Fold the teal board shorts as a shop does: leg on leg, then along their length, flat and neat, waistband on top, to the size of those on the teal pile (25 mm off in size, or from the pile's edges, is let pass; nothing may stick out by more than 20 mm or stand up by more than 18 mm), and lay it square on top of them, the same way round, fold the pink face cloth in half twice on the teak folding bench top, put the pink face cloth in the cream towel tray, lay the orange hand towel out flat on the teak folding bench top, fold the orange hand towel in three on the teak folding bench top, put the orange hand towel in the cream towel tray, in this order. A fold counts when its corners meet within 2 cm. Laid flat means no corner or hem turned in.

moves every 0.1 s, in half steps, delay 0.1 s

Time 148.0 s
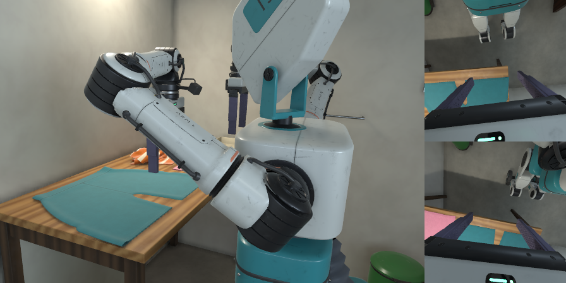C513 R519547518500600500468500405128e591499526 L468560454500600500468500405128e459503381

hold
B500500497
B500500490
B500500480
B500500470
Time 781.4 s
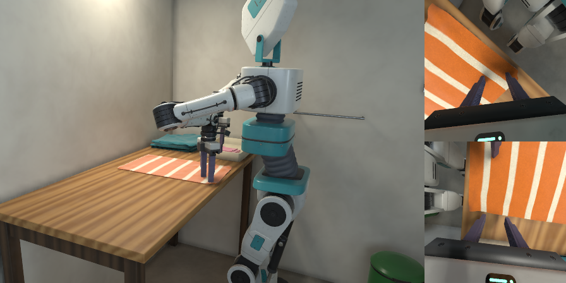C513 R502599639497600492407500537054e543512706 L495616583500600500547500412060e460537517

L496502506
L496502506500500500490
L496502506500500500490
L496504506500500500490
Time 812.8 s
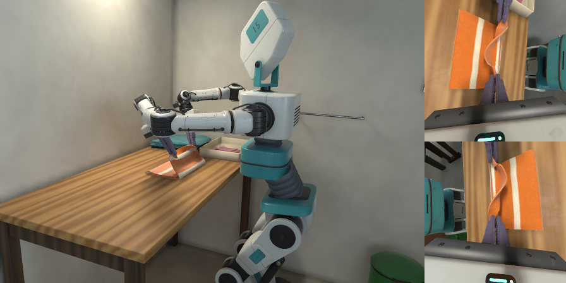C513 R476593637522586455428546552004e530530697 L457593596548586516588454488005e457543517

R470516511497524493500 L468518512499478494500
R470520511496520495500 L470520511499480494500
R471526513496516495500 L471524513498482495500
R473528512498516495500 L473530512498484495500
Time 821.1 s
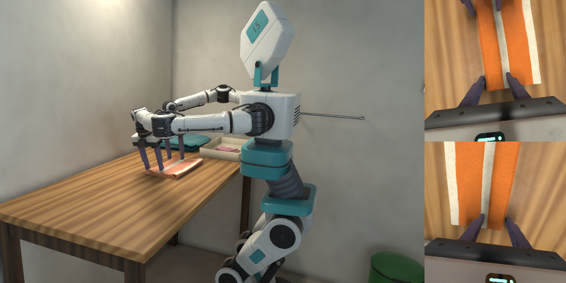C513 R453614649513599504408510539064e512530676 L434613602520596519592489461064e457546523

hold
R500500500
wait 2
R500502500 L500502500
L501504502
R500504500 L501506502
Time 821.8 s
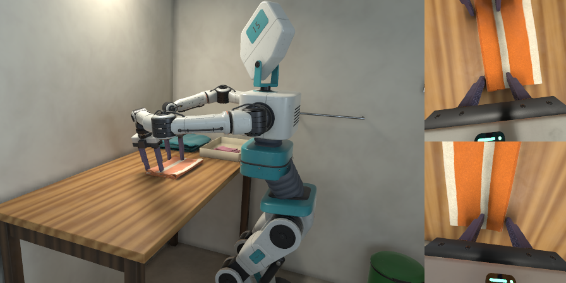C513 R453614649513599504408510539064e512530676 L434614602519596519592489461064e457547523

L501506502
R500502500
R500504500500500500495 L501504502500500500495
hold
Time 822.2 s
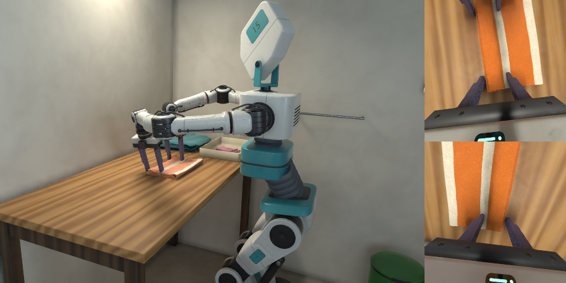C513 R453615649513599504408510539064e512531676 L434615602519596519592489461064e457547523

L501506502500500500494
R500502500
R500504500500500500497
hold
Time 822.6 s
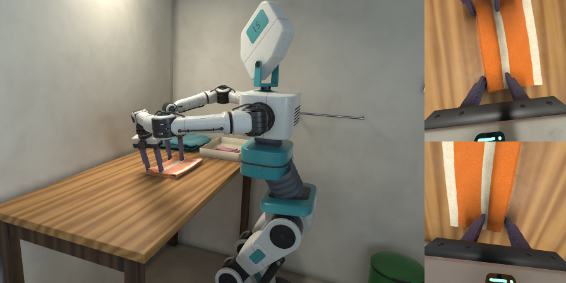C513 R454615649513599504408510539059e512531676 L434615603520596519591489461058e457547524

R500504500500500500497 L500504500501500502495
R502504499 L502506499
R502504499501500502494 L502506499500500500494
R504504498 L504506498
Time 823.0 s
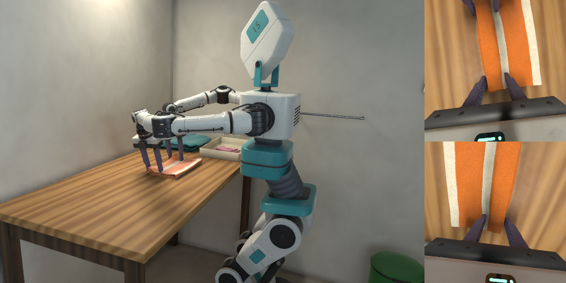C513 R454615648513599504408511539054e512531676 L435615603519596519591489461053e457547523

R504504500500500500495 L504506498501500502495
R506504499 L505506498
R506506499500500500494 L505506498500498500495
R506506499 L507506497
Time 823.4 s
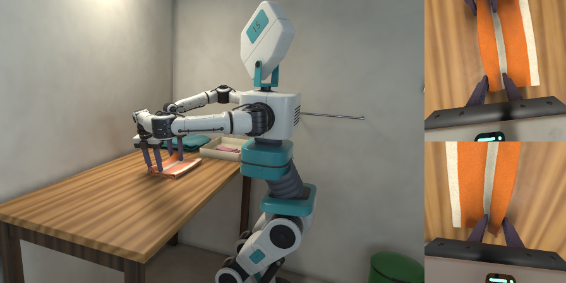C513 R455615648513599504408510539043e512530676 L436615602519596519591490461043e457547522

R504504500500500500495 L505506498500500500495
R505504498 L505506496
R505504498500500500495 L505506496500500500495
R508504499
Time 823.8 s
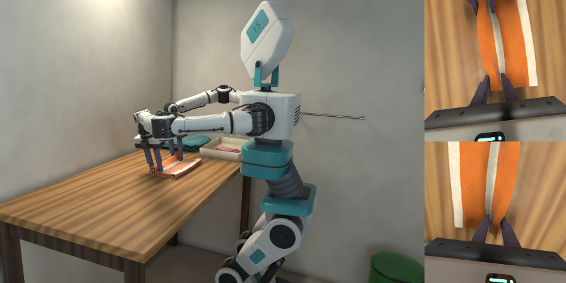C513 R456615648513599503408510539032e513530677 L437615602519596519592489461033e457547521

R506506499500500500495 L505506498500500500495
R506506499 L507506497
R505506498502500499493 L505506496500500500493
R507506497 L507506495
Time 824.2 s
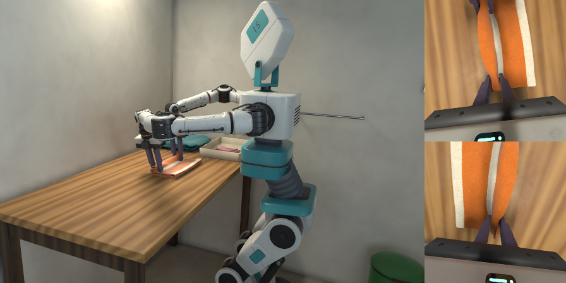C513 R457615647512599503408510539024e513530678 L438614601519596520592489461024e457547520

R507506497500500500490 L507508495500500500492
R508506499499500498490 L507508495
R508506499499500498491 L507506495499500498491
R507506497499498498492 L507506497499500498491
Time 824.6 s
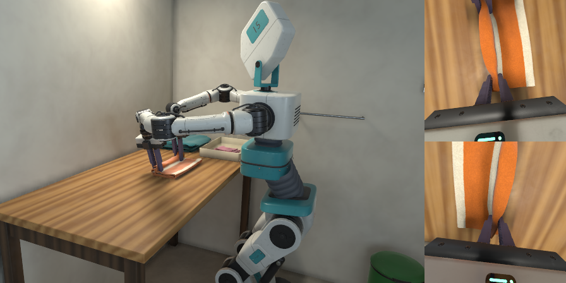C513 R458615647512599504409510539017e514529679 L439614601519596520592490461018e457547519

R505506498500498500493 L507508497499500498492
R509506496500500500493 L509508496499500498492
R510506498499500498493 L510506493499500498492
R508504499499500498493
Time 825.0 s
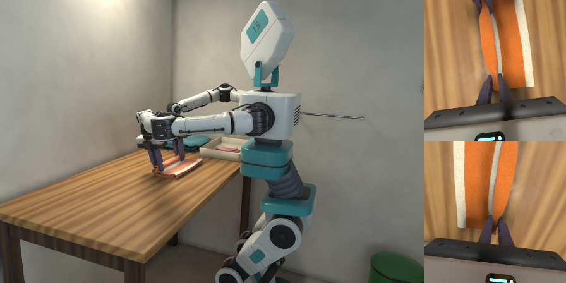C513 R459615646512599504408510539014e514529679 L440614600519596520592490461016e457547518

R504506500499500498493
R502506499500500500493
hold
hold
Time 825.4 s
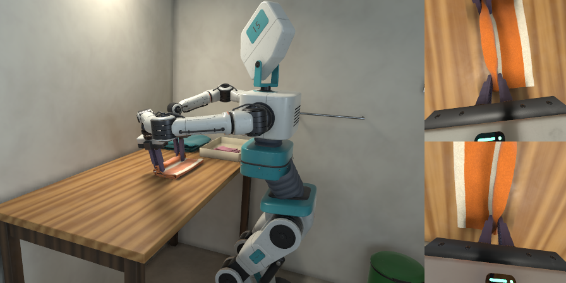C513 R460615646512599503408510539014e515529680 L441614600520596520592489461016e457547517

hold
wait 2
R503500501501498497500 L502504499498500501500
R503496501 L504500498
R502488499501498497500 L503492497
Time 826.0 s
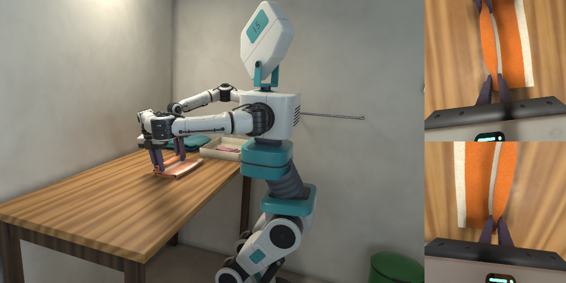C513 R460614646512599504408510539014e514528680 L441614600519596520592490461016e457547518

R502478499 L503484497
R505470498 L507474497
R510466498 L509466496500498500500
R511464495499500498500 L511462495
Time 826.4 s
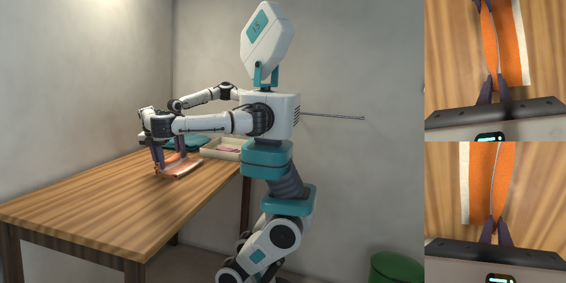C513 R461609645513599504408511538014e515526680 L442609599519596519592490462016e457545517

R513464494 L513462494499500498500
R517464495 L516464493
R519464494499498498500 L518464492499500498500
R520466491498498496500 L518466492499500498500
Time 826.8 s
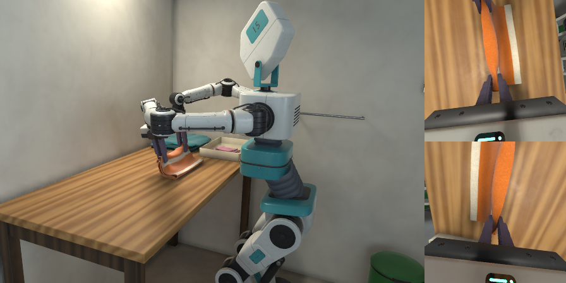C513 R464601644513599504408511538014e517522681 L445601598519596519592489462016e457542514

R520468491 L522468490
R521470493500500496500 L523470492498500496500
R523470492 L525470491
R525472491 L526474491498500496500
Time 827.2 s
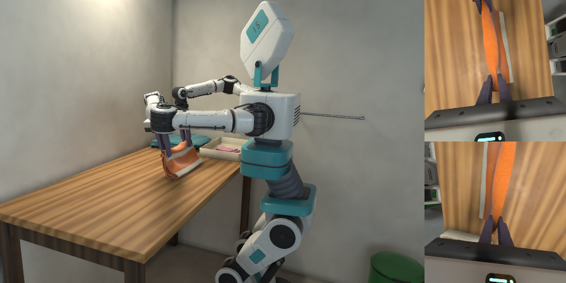C513 R469594642516599504408513537014e519518682 L450594596521596519592488462016e457539512

R529474492498500496500 L528474490
R529476492 L528476490499500498500
R529478492498500496500 L528478490498500496500
R526482491 L526482491
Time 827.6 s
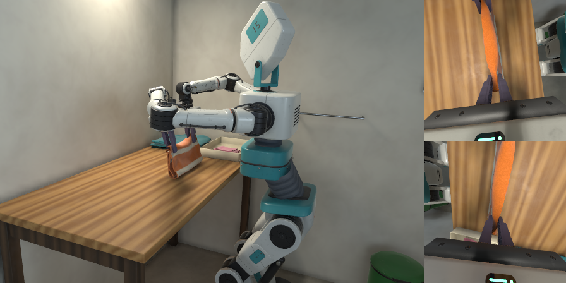C513 R475588640517599503408515537014e522515684 L456588594522596518592486463016e458537509

R521486493e508488503 L521486493
R515492495499500498500e507488501 L515490495499500498500
R510496498 L510494498
R504498498499500498500
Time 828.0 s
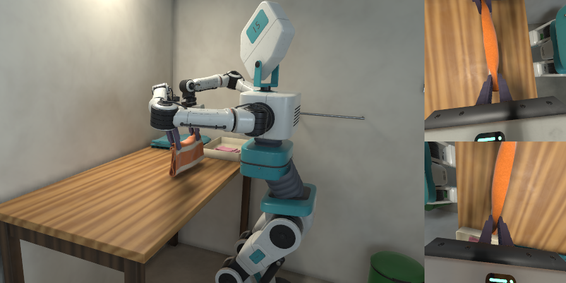C513 R479585639518598503408516537014e524512685 L461585593523596518592485463016e458535508

R502498499
hold
hold
hold
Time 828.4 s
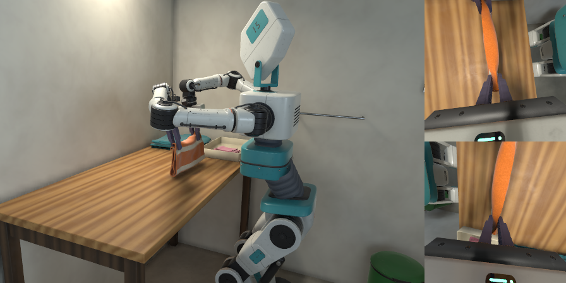C513 R480585639518598502408516537014e524512685 L461585593524596518592484463016e458535508

R500496500 L500496500
R500484500e499484498 L502482499e501478497
R500466500e499468498 L500466500e501462497
R500454500e500460500 L499454498e500458500
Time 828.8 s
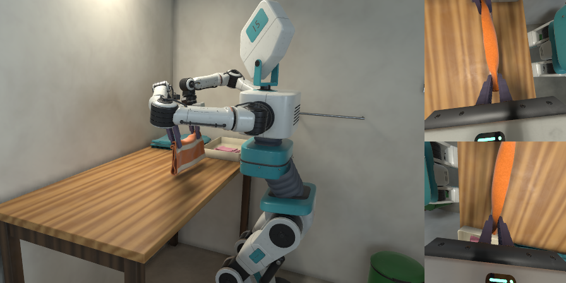C513 R479582639518598502408516537014e524510685 L461582593523596518592485463016e459533508

R500454500e500458500 L500454500e500458500
R500456500e500458500 L500456500e500458500
R500460500e499460498 L502460499e500460500
R500466500e499464498 L502464499e499464498
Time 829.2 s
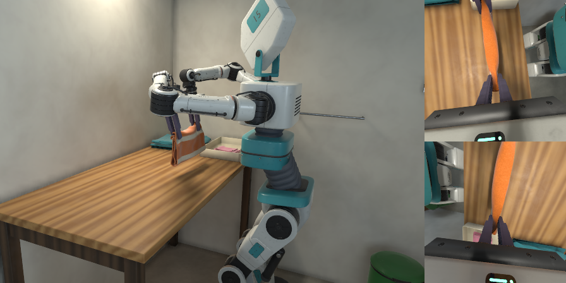C513 R479573639518598502408516537014e525501685 L461573593523596518592484463016e459524508

R500474500e498468501 L500474500e499468498
Re496480502 Le502480499
hold
hold
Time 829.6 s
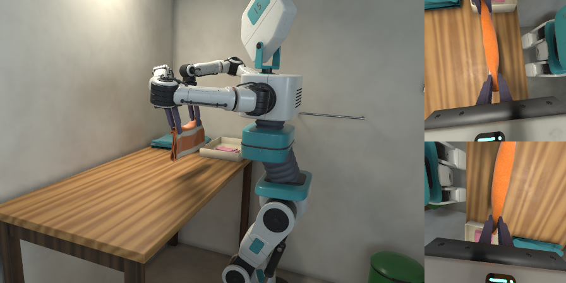C513 R479568639518598502408516537014e524494685 L461568592524596518591484463016e459517508

hold
hold
hold
hold
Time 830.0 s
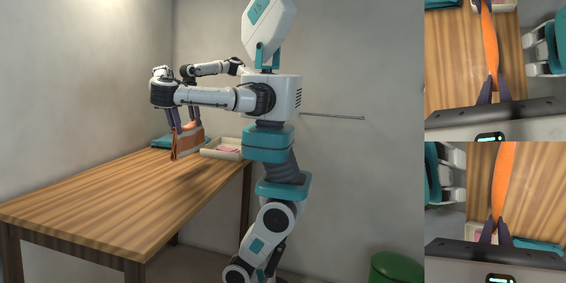C513 R479568639518598502408516537014e524494685 L461568592523596518592484463016e459517508

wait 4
B500500499
B500500492
B500500478
R501500502 B500500462
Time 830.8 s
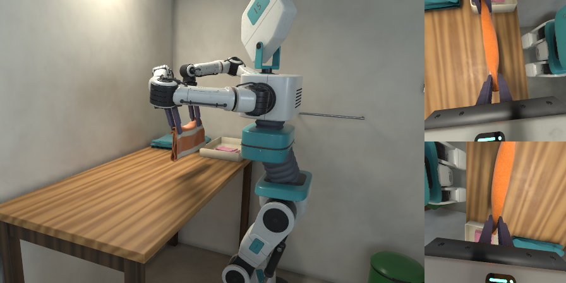C513 R480568640518598502409516538014e525494686 L461568593524596518591484462016e458517509

R502500504 B500500448
L501500502 B500500439
R503500501 L501500502 B500500434
B500500433
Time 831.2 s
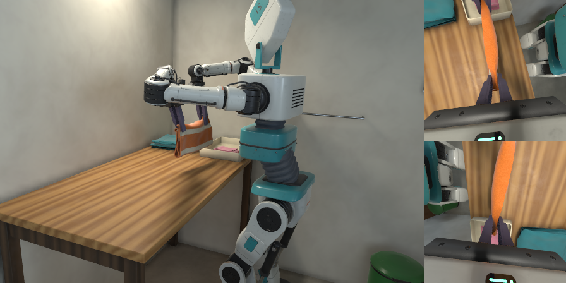C513 R490568652518598499415516551014e542494691 L465568609526596514584484449016e449517526

B500500436
B500500442
B500500452
B500500465
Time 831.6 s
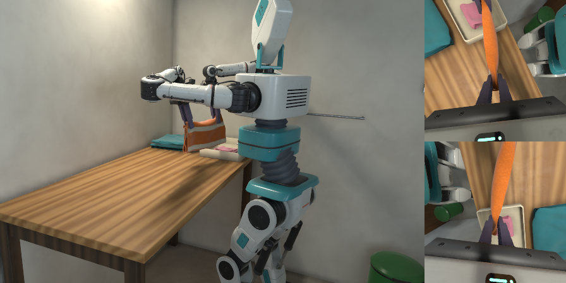C513 R507568666518598496427516567013e565494694 L473568629528596508573484433016e441517551

B500500481
R497500499
L497500497
R499500498
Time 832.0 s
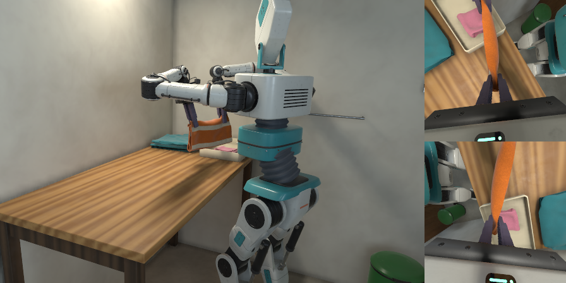C513 R513568670517598494432516571013e573494694 L477568636529596506568484428016e440517560

hold
hold
hold
hold
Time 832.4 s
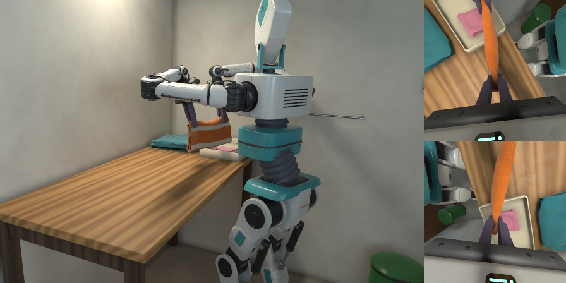C513 R513568670518598495432516571013e573494694 L477568635529596507568484428016e440517559

hold
R502500504 L503500503
R506500508499498498500 L509500507499498498500
R512500517499496498500 L516500513499496498500
R515500524497494497500 L521498517499494498500
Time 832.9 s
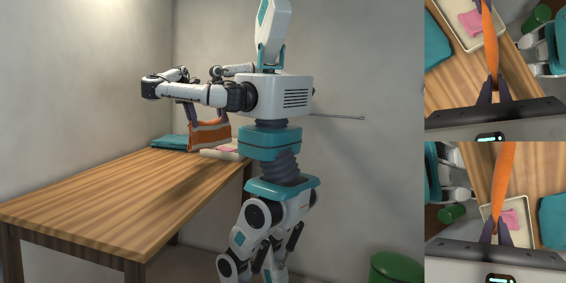C513 R513568671518598495431517571013e573494694 L478568636529595506568484429016e440517560

R518500531497492497500 L529498522497492497500
R522500536498492496500 L534498527496492495500
R526500539498492495500 L536500528498492495500
R524500540496490495500 L539500529498490495500
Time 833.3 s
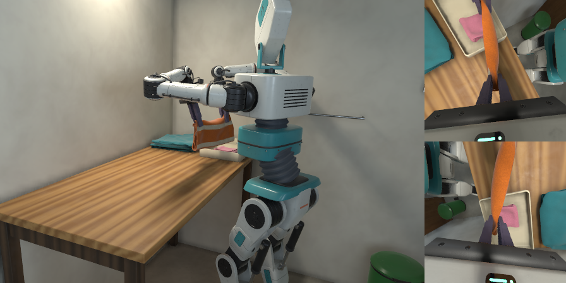C513 R518568677520598494428519567013e577496696 L484568641531595506572481433016e441517566

R524500540496490495500 L539500529498490496500
R526500539498490495500 L537498530497490497500
R526498539498490495500 L537498530496490495500
R526498539498490495500 L539498529498490495500
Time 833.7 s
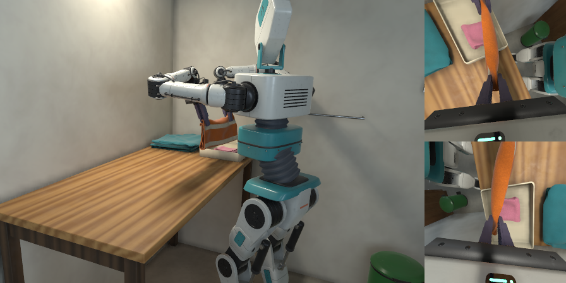C513 R523568686524597493424523561013e581498698 L492568647533594506576477439016e444517574

R526500539496490495500 L539500529498490496500
R526500539497490497500 L537500530498490496500
R526500539498492496500e517498504 L537500530498490495500
R526500539498492495500 L540500531498492495500
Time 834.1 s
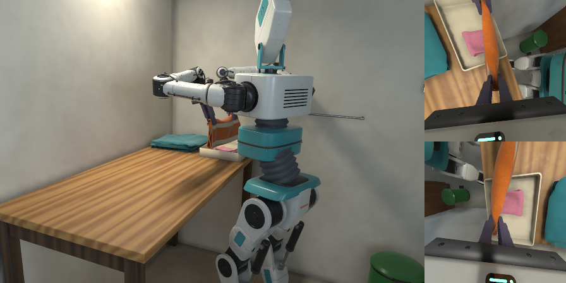C513 R529568695527596492420527554013e585499700 L501568654536593506579473446016e447517581

R526498539498490495500 L538500532498492496500
R528500538498492495500 L538500532498492496500
R528500538500492496500 L540500533498492496500
R528502538498492495500 L540502533498492495500
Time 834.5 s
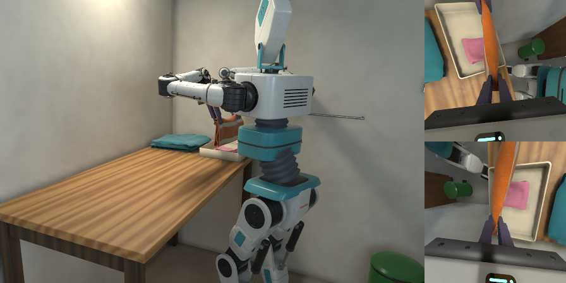C513 R535568704531595492418531549014e588500701 L509568661539592507582469451016e452517589

R528502538498492495500 L540502531498492495500
R527502536498490495500e508492499 L539502529500490496500
R526502534498490496500e505484496 L538502527500490496500
R523502532498492496500e504492498 L535504526498492496500
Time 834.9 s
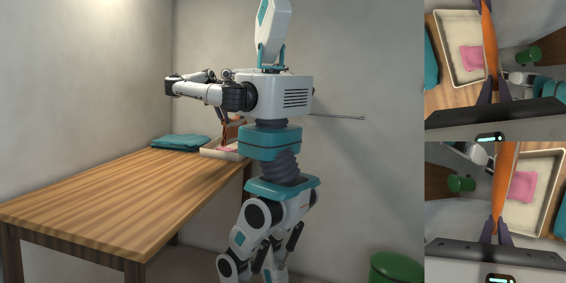C513 R540568711535593492417535544014e591500701 L517568667541591507583466456016e457517596

R522508530498492495500e503502501 L532506523498492495500
R520512526498492495500 L531510521498492495500
R517516519499494494500 L526516515498494495500
R513518514500496496500 L520520511500496496500
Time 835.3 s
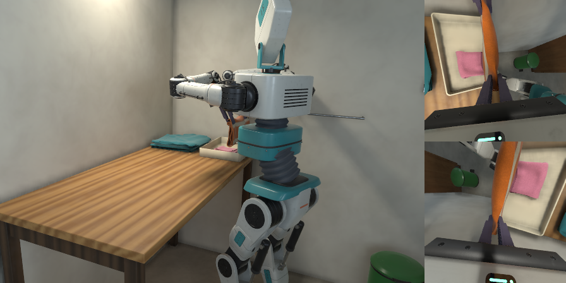C513 R546570719538592492415538537014e591500701 L526570673544589509585462463016e462518601

R508516508499496498500 L512516508501496497500
R504510505499498498500 L508510503499498498500
hold
R500502500
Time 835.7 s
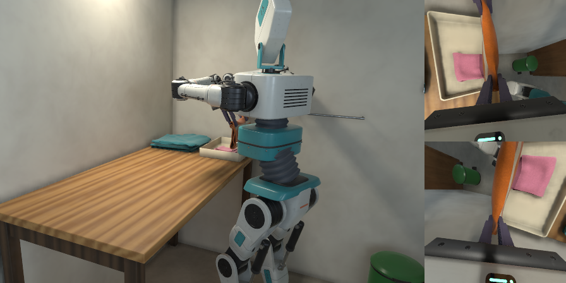C513 R548573721541591493415540534014e591501702 L529573675546588510585460466016e464521602

L500500500
hold
hold
hold
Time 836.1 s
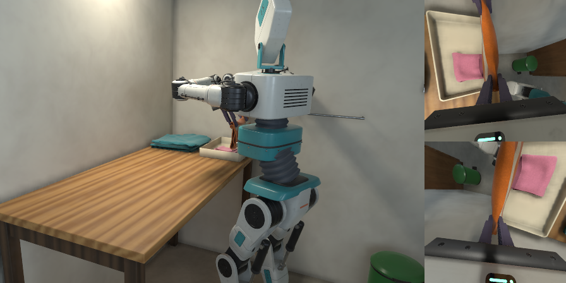C513 R548573721541591493415541535014e591502702 L529573675546588509585459466016e464521602

hold
hold
hold
hold
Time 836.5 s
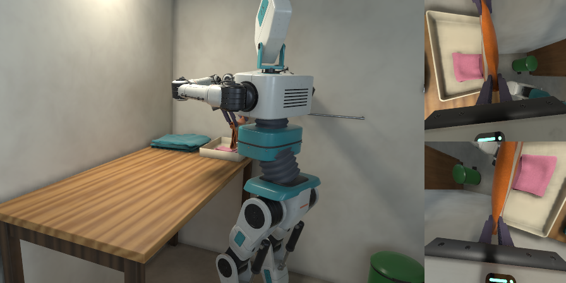C513 R548573721541591493415541535014e591502702 L529573675546588509585459466016e464521602

hold
R501502502 L500502500
R503506501 L502506499
R504512500 L504512498
R504516500 L504516500
R506520499498498501500 L504520500
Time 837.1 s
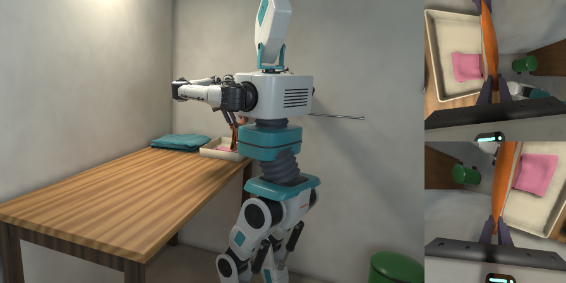C513 R549575721541591493415541535014e591502702 L530575675546588509585459466016e464522602

R506526499 L506526499
R506528499 L506528499
R504528498 L504528498
R502528499 L504528498
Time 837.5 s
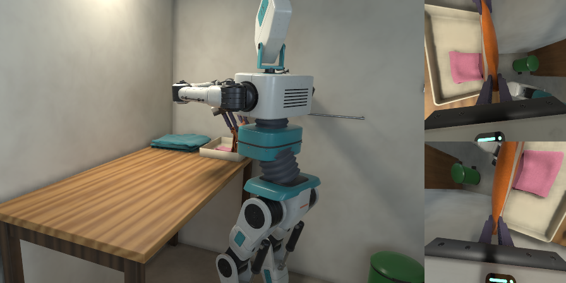C513 R550581721541591493415541534014e592505703 L531581675546588509585459466016e464524603

R502530499 L502530499
R498528501 L496528502
R491524504 L490524502
R483520505 L485522505
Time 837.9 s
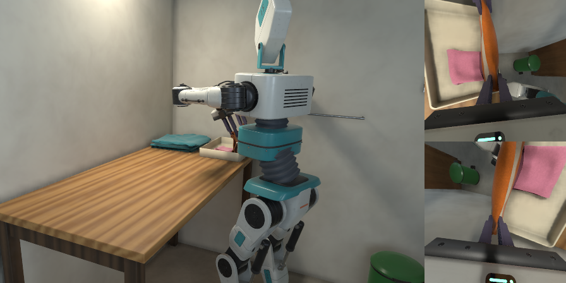C513 R550587721541591493415541534014e592508703 L531587675546588509585459466016e464528602

R479518507501500502500 L480520509501498502500
R478516510502500504500 L476516510
R478516510 L477514508502500504500
R480512509502500504500 L479512507
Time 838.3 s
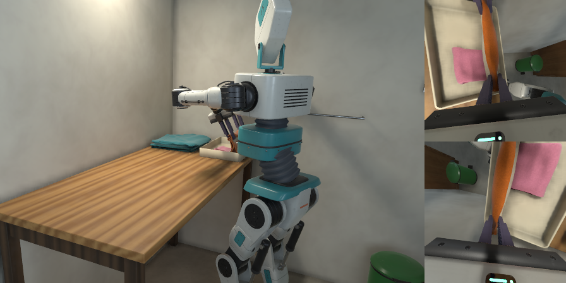C513 R546591722540592493415540534014e588510703 L527591676545589510585460466016e464530602

R481508506 L482508508502500504500
R487504506 L489504505
R493502503501498502500 L493502503
hold
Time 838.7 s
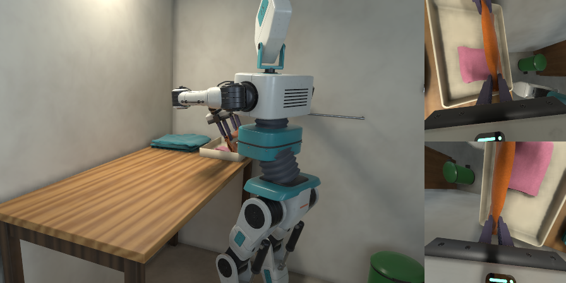C513 R542593724538592494414538534014e584512702 L523593678543589511586462465016e464530602

hold
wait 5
R498502501 L498500501
R495504502 L495502502501500502500
R491506504501500502500 L491506504
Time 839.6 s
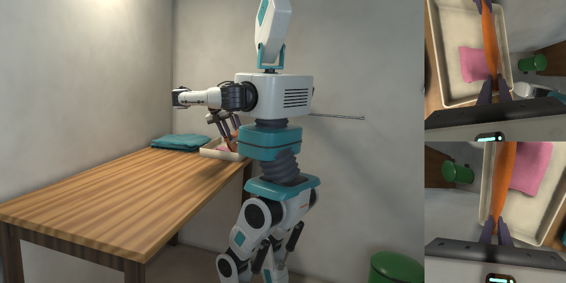C513 R541593724537593494414537534014e584512702 L523593678543589511586462465016e464530602

R486510504502500504500 L487510506500500504500
R485514505502502505500 L485514506501500506500
R484516507502502505500 L484516507503500507500
R482518508502500505500 L483520505503500507500
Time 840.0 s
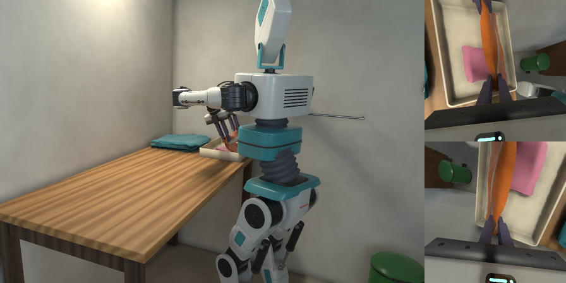C513 R539595725535593495413535535014e582513702 L520595679541591511587465465016e464530602

R481522506503500507500 L483522505502500505500
R485522506504500509500 L484524507503500507500
R485524506505500511500 L485524506505500511500
R487524506505500511500 L487522506506500513500
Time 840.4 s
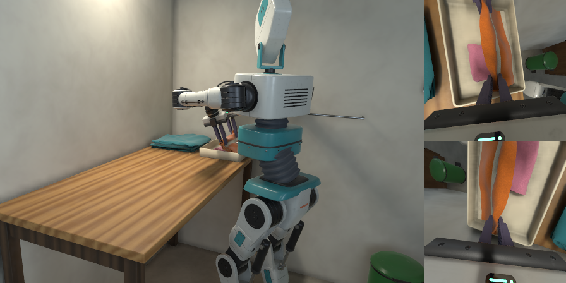C513 R535600727530595497411529536014e582515702 L516600681536592513589471464016e465531602

R489524505505500511500 L489518505505500511500
R491526504505500511500 L493514503505500511500
R492526501505500511500e512498503 L496510502505500511500
R494520501504500509500e512496502 L498506501503500507500e501486502
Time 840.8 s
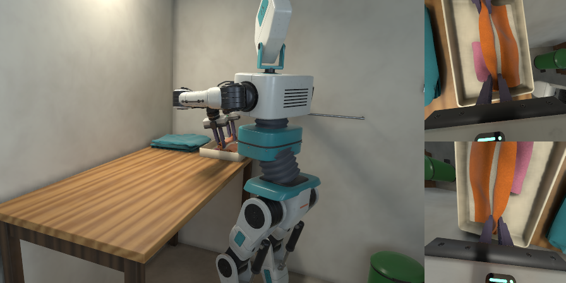C513 R532606728522597500409521537013e584517703 L514604682527595517591480463016e465531602

R496514500503500507500e510504502 L496504500502500505500e501486502
R497512499 L498502501502500504500e501494502
R498508501501500502500 L498502501502500504500e500500500
hold
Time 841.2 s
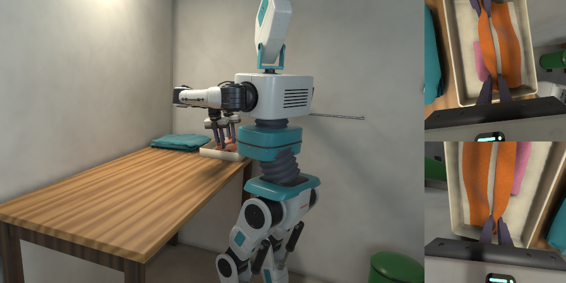C513 R531609728517598503408515537013e586517704 L513605682523596519592485463016e465529603

hold
hold
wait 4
R496500502500500500510 L496500502498500501510
R493500503500500500519 L493498503498500501517
